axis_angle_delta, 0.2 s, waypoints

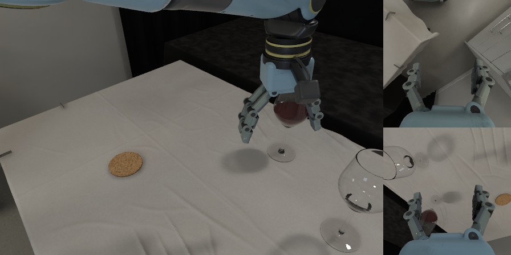R 226 -825 257, -4 -7 -100, -13 99 -7, 104. L 501 241 253, 0 0 -100, 0 100 0, 104. Camera -158 -711 569, 78 9 -62, 8 -100 -4

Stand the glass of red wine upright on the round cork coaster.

right position: 1.2 -0.5 0.6; rotation: -0.53 0.28 0.80 9.4
left position: 0.0 0.0 0.0; rotation: -0.84 -0.51 -0.18 0.1
